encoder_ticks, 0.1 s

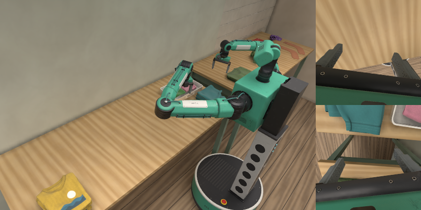R joints 107 60 -95 121 102 -94 -44, 478 -270 1032, 0 0 -100, 97 26 0, 110. L joints 92 55 -76 125 99 -102 46, 457 234 1032, 0 0 -100, -42 -91 0, 110. Torso joints 591. Base. Camera -311 1304 1946, 53 -58 -62, -70 -71 6
3260,2726,973,3425,3210,978,1552,110,3091,2678,1180,3466,3178,889,2567,110,591,0,0,2048

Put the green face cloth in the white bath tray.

done
